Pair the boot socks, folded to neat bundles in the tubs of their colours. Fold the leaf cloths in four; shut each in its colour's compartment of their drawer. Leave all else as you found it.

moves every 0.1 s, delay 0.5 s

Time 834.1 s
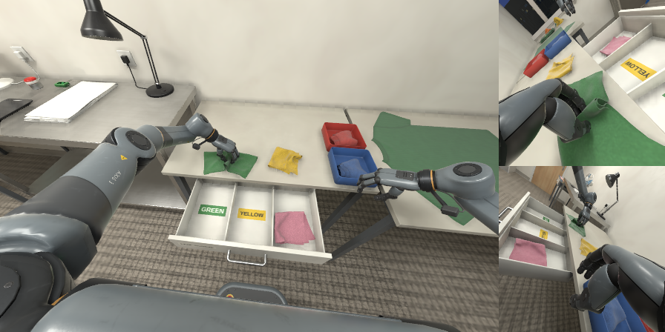C550 R605625324485598511419482556042t516517623i526576625m506576625r487540567e625566224 L474648384501600500400501508018t517469622i525436624m506434624r487459563e432564313 E506550

Lt501493499i500503500m500504499r500499498
Lt501487497i499507499m500507498r500500497
Lt502480494i499511497m500510496r500500497
L499506499t502483494i499510497m500509497r500500497
Lt502485495i499509498m500508498r500500497
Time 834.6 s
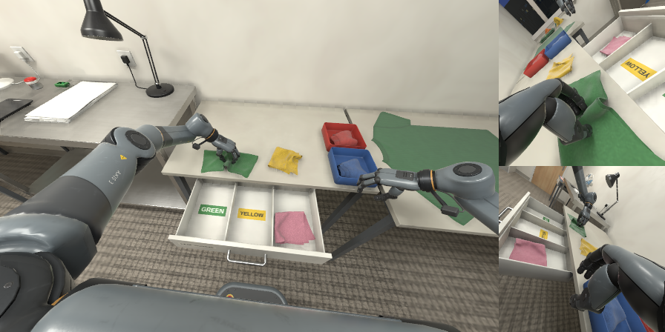C550 R605625324485598511419482556042t516517623i526576625m506576625r487540567e625566224 L474648384500600500400500508028t517475623i526431624m506430624r487460567e431563313 E506550

Lt501491497r500500497
Lt501494499i500504500m500503500r500500497
Lt500498500i500503500m500502500r500500497
L499505500t500501501i500502500m500501500
Lt500503502i500501501m500501501r500499498
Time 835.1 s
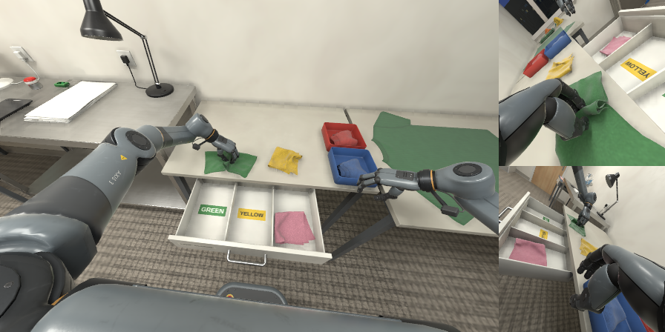C550 R605625324485598511419482556042t516517623i526576625m506576625r487540567e625566224 L474648383501600500400501508003t518459619i525439622m506440621r487460563e431564313 E506550

Lt500504502i500500501m500500501
Lt500504502i500499501m500499501
Lt499504501r500500502
Lt499505501i500498501m500498501r500501505
Lt499506501m500498501r500500507
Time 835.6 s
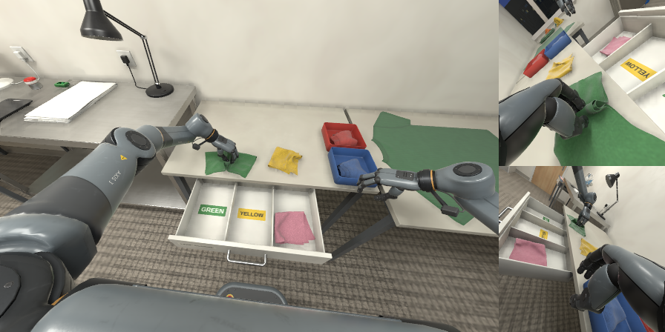C550 R605625324485598511419482556042t516517623i526576625m506576625r487540567e625566224 L475648384501600500400501508001t518459620i525440623m506441623r487460559e431564313 E506550

Li500498501r500501506
Lt500505502i500497501m500498501r500500505
Lt500505502m500498501
Lm500498501r500500501
Lt500506501i500497501m500498501
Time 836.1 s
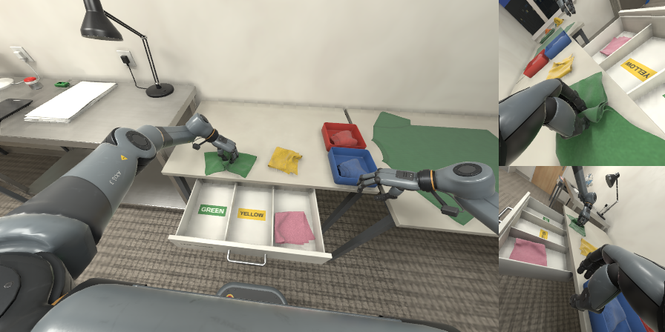C550 R605625324485598511419482556042t516517623i526576625m506576625r487540567e625566224 L475648384501600500400501508006t517463622i525441624m506441624r487459560e432564313 E506550

Li500497501
Lt500501500i500499500m500500501
Lt500494499i500502499m500503499r500500499
Lt501485496i499507498m500507497r500500497
L499506499t503475490i499512496m500511494
Lt504473487i499513495m500512494r500500497
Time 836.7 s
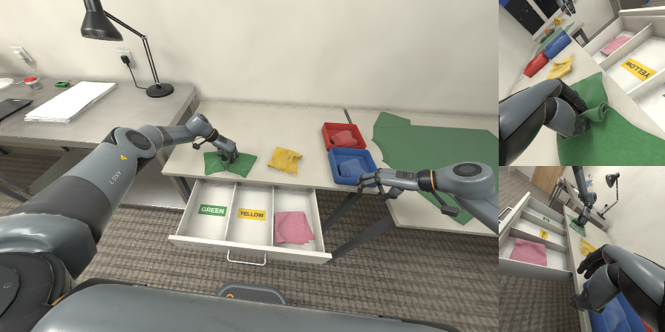C550 R605625324485598511419482556042t516517623i526576625m506576625r487540567e625566224 L475648384500600500400500508009t517465623i525440624m506439624r487460567e431564313 E506550

Lt503476489r500500497
Lt503478490i499511496m500510496r500500497
Lt503480491m500509496r500500497
Lt503482493i499510497m500508497r500500497
Lt502485494i499508497m500507497
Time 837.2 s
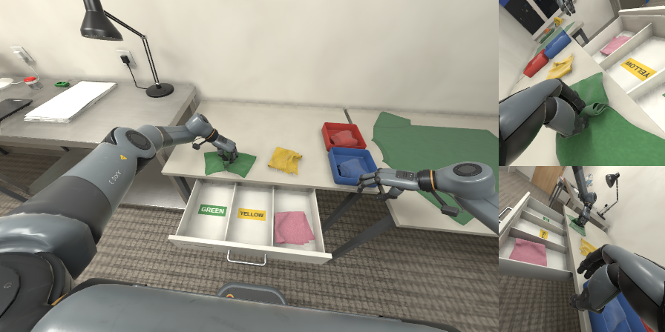C550 R605625324485598511419482556042t516517623i526576625m506576625r487540567e625566224 L474648384500600500400500508000t517460622i524443623m506443623r487460564e431563313 E506550

Lt503481491i499510496m500509496r500499498
Lt503481492r500499498
Lt504474488i499514495m500512494
L499506499t504473487m500513494r500499499
Li499515494
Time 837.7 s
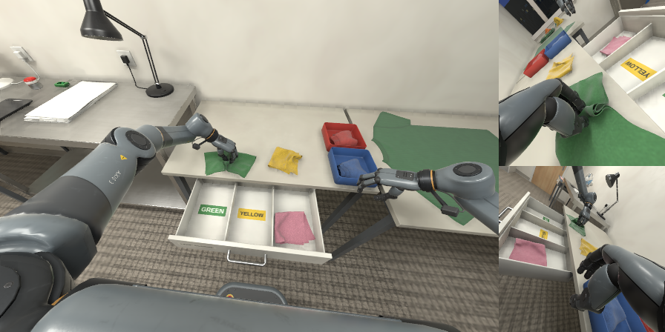C550 R605625324485598511419482556042t516517623i526576625m506576625r487540567e625566224 L474648384501600500400501508000t517460622i524443624m506443623r487460559e431564313 E506550

Lt504472486r500499499
Lm500513493
Li499515494
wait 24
L499499500501500500500
L499495499
L499488499502500500500
L499481498503501500500i499516493
L500476498504501500500
L500477498504500500500
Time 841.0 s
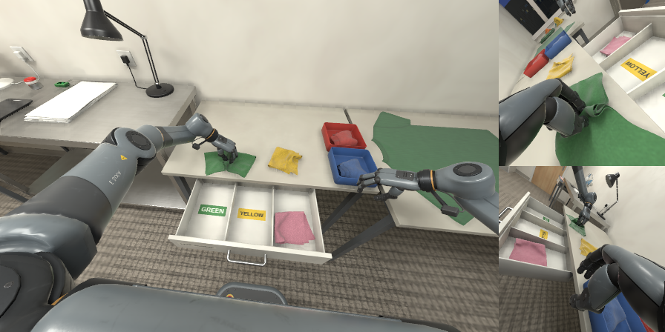C550 R605625324485598511419482556042t516517623i526576625m506576625r487540567e625566224 L474648384501600500400501508000t517459622i524443624m506444623r486457556e431564313 E506550

L500476499504500500500
L500476499503500500500
L500474499503500500500
L499473498503500500500
L499474498503500500500
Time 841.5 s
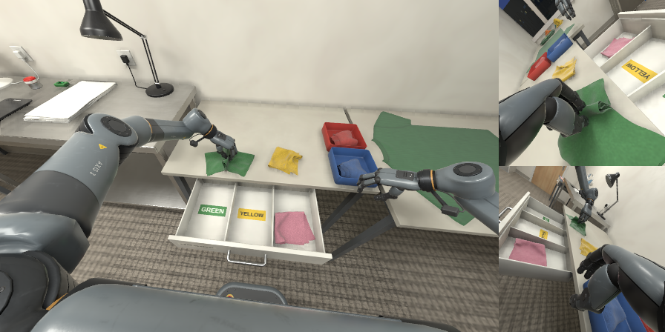C550 R605625324485598511419482556042t516517623i526576625m506576625r487540567e626566224 L474641383500600505400500509000t517459622i524443624m506444623r486457556e425554313 E506550

L500475498503500499500
L500477499504500500500
L499479499503500500500
L499481498503500500500
L500484498503500500500
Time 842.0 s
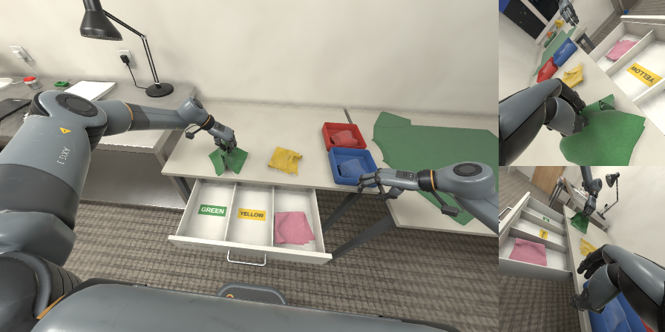C550 R605625324485598511419482556042t516517623i526576625m506576625r487540567e625566224 L474627382500599512400499509000t517459622i524443624m506444623r486457556e417542310 E506550

L498488497502500500500
L496491496501501501500
L491491494
L487491492500501501500
L481492490e488488489
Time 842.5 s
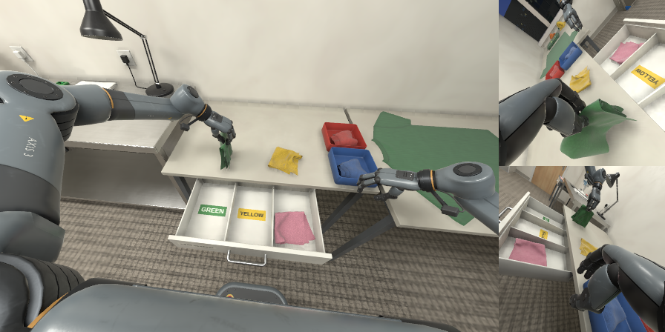C550 R605625324485598511419482556042t516517623i526576625m506576625r487540567e625566224 L474615382500598518400499508000t517459622i524443624m506444623r486457556e412533307 E506550

L479493488500500502500
L477494487
L476496487500501502500
L477497487
L478498488
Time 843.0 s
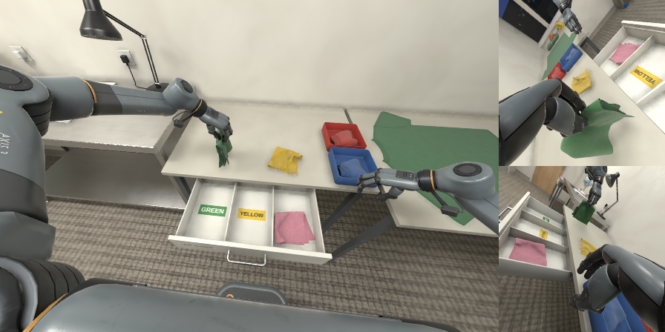C550 R605625324485598511419482556042t516517623i526576625m506576625r487540567e625566224 L470609379499598521400497509000t517459622i524443624m506444623r486457556e408529304 E506550

L479499488500500502500
L481500488
L482501488500500502500
L482502487499500502500e487502486
L482502487499500502500e487503486
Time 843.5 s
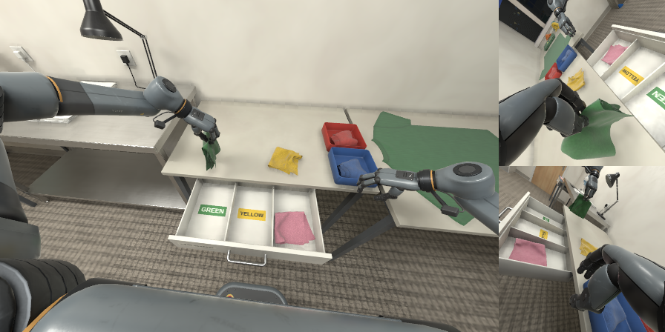C550 R605625324485598511419482556042t516517623i526576625m506576625r487540567e625566224 L458607373497598521401494510000t517459622i524443624m506444623r486457556e400524296 E506550

L481502486500500502500
L481502486500500502500
L482502486500500502500
L483503486500500502500
L482504486500500502500e489504484
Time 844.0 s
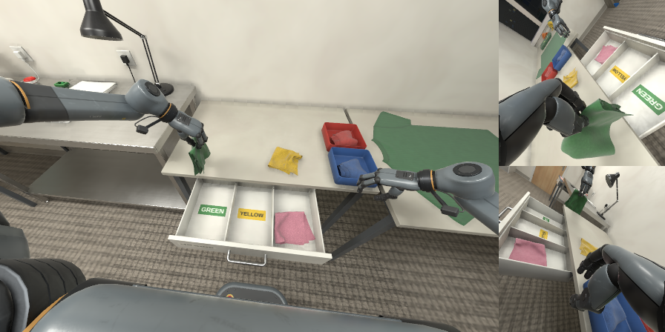C550 R605625324485598511419482556042t516517623i526576625m506576625r487540567e625566224 L447607366494597522401491510000t517459622i524443624m506444623r486457556e393523289 E506550

L482504487
L483504488500500502500
L484504487
L485505487500500502500
L485506488499500502500
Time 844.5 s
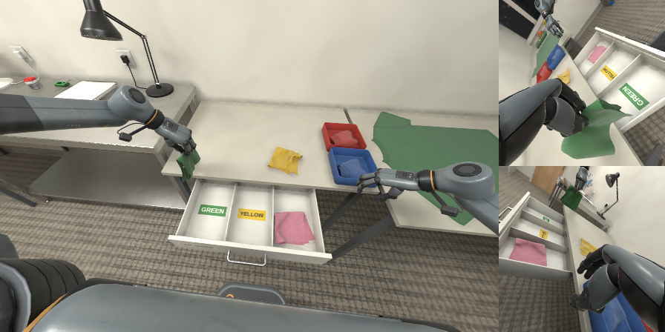C550 R605625324485598511419482556042t516517623i526576625m506576625r487540567e625566224 L437608359490597522401488510000t517459622i524443624m506444623r486457556e387523281 E506550

L486506488499500502500
L485508488500500503500
L485511488501500503500
L486514488500500503500
L486517489500500503500
